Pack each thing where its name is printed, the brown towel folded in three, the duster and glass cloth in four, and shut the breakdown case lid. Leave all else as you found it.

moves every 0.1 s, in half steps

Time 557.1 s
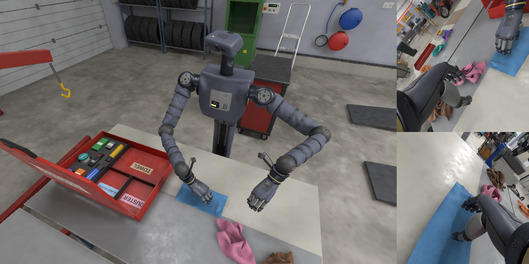C542 R506739380500600499591499460072t515503625i521590626m504590625r488591622l473592608e452691460 L568700353499600500579501561049t515485625i521421626m504421626r487420622l472418610e651656415

R500508500
hold
R500504500
R500504500
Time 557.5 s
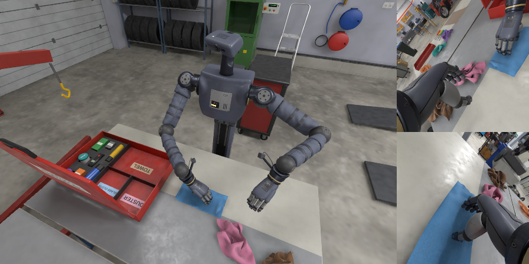C542 R506741380500600499592499460072t515503625i521590626m504590625r488591622l473592608e452691460 L568700353499600500579501561049t515485625i521421626m504421626r487420622l472418610e651655415

R500504500
R500504500
R500504500
R500504500
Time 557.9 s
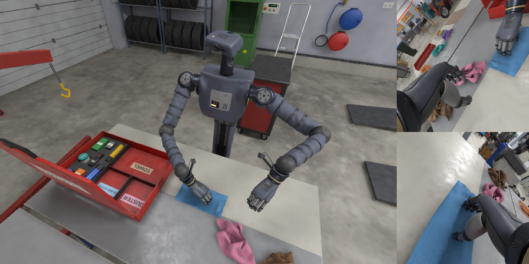C542 R506741380500600499592499460072t515503625i521590626m504590625r488591622l473592608e452692460 L568700353499600500579501561049t515485625i521421626m504421626r487420622l472418610e651656415

R502504501
R502504501t500503500i500499500m500499500r500494500l500495501
R499506502t500508500i500496500m500498500
Rt501514500i500493500m500496500
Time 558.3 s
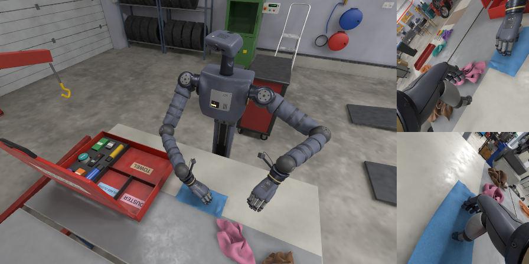C542 R506742380500600499592499460068t515505625i521588626m504589625r488586622l473588609e453692460 L568700353499600499579501561049t515485625i521421626m504421626r487420622l472418610e651655415

Rt501512500r500498500l500498501
R500500500t501508500m500496500r500496500l500497500
Rt500506500i500496500m500495500r500494500l500494500
Rt500506500i500495500m500494500r500494500l500494500
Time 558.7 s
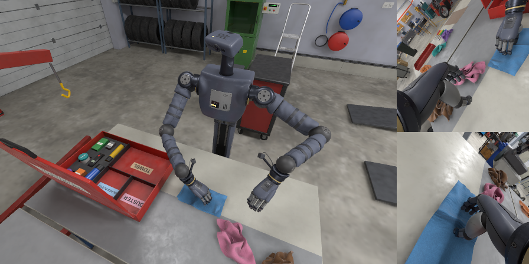C542 R506742380500600499592500460054t515514625i521583626m504585625r488582622l473583609e453692460 L568700353499600500579501561049t515485625i521421626m504421626r487420622l472418610e651656415

Rt500506499i500495499m500494499r500495500l500495500
Rt500506499i500495500m500495500r500495500l500495500
Rt500506499i500495500m500495500r500494500l500495500
Rt500491500i500505500m500503500r500506500l500507500
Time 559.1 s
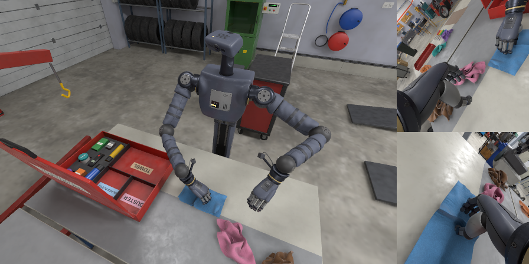C542 R506742380500600499592499460041t515521624i521576625m504578625r488575622l473577609e453692460 L568700353499600500579501561049t515485625i521421626m504421626r487420622l472418610e651656415

Rt500479500i500515500m500513500r500516500l500513500
Rt500476500i500516500l500512499
R500504500t500481499i500508500
R500508500t500493499m500502500l500503499
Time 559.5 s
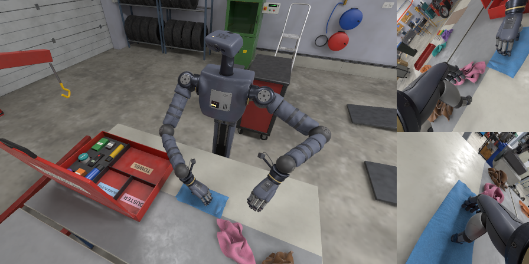C542 R506742380500600499592499460078t515497624i521591625m504589625r488591622l472590609e453692460 L568700353499600500579501561049t515485625i521421626m504421626r487420622l472418610e651655415

R500510500t500502500i500499500
R499510502t500505501m500502501
Rt500506501
Rt500507501
R500512500t500507501
Rt500508501m500503501
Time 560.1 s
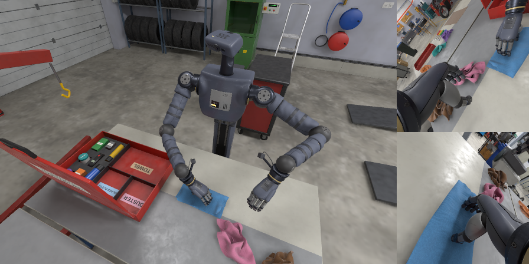C542 R506742380500600498592499460076t515499624i521591625m504589625r488591622l472592608e453692460 L568700354499600499579501561049t515485625i521421626m504421626r487420622l472418610e651655415

hold
R499510502t501508500
Rt501508500
Rm499503500
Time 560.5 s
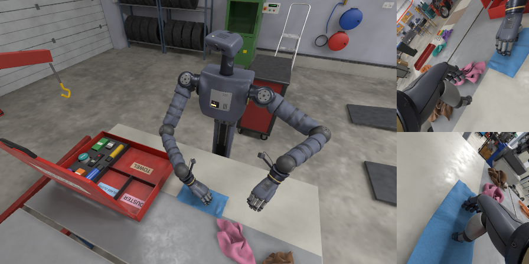C542 R506742380500600498592499460071t515504624i521590625m504590625r488591622l472592608e453692460 L567700354499600499579501561049t515485625i521421626m504421626r487420622l472418610e651656415

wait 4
R502510501t501503501
Rm500501501
hold
Rt501503500
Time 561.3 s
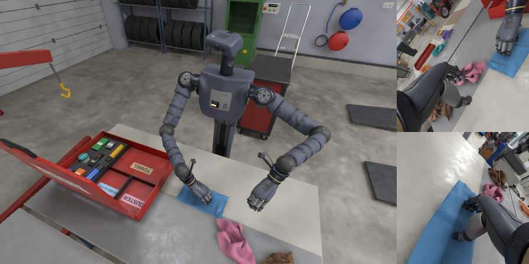C542 R506742380500600498592499460071t515504624i521590625m504591625r488591622l472592608e453692460 L568700354499600499579501561049t515485625i521421626m504421626r487420622l472418610e651655415

hold
Rt501502500m501500500
hold
hold
hold
Rt502502500
hold
hold
R500512503
hold
hold
hold
Rt501502501
R499510502
hold
hold
R500512503
Rt501501500m499500501
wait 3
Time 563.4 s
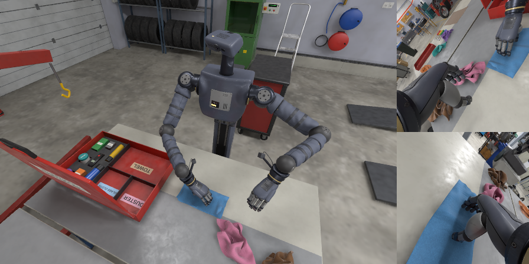C542 R506742380500600498592499460072t515503624i521590625m504590625r488591622l472592608e453692460 L568700354499600499579501561049t515485625i521421626m504421626r487420622l472418610e651655415

hold
hold
Rm500501500
hold
hold
Rm501501500
Rt502502500
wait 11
Rm500501501
hold
hold
hold
hold
Rt501503501
hold
hold
hold
R499510502
Rt501502500m500501500
hold
R499512502
hold
Rt501502500
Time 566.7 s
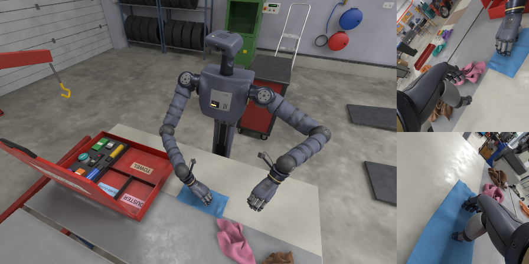C542 R506742380500600498592499460072t515503624i521590625m504591625r488591622l472592608e453692460 L568700354499600499579501561049t515485625i521421626m504421626r487420622l472418610e651655415

hold
hold
hold
Rt501502500
hold
hold
Rm499501500
hold
hold
R499512502
hold
hold
Rm500500501
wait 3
R499510502
hold
R499512502
hold
hold
Rt501502501m501500500
hold
hold
